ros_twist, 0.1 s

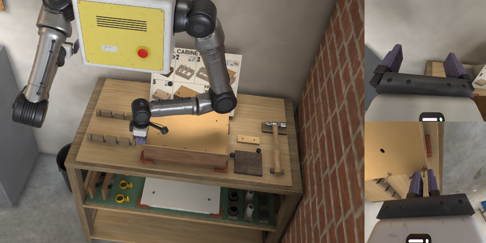R -38 -40 148, 0 0 -100, -100 0 0, 14. L 249 342 392, 97 5 -22, 3 -100 -8, 94. Base. Camera -1106 -267 1416, 69 4 -73, 11 -99 5

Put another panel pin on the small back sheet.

right_twist: {linear: {x: 0.000, y: 0.000, z: 0.000}, angular: {x: 0.00, y: 0.00, z: 0.00}}
right_gripper: {position: 0.012}
left_twist: {linear: {x: 0.000, y: 0.000, z: 0.000}, angular: {x: 0.00, y: 0.00, z: 0.00}}
left_gripper: {position: 0.094}
cmd_vel: {linear: {x: 0.000, y: 0.000}, angular: {z: 0.00}}
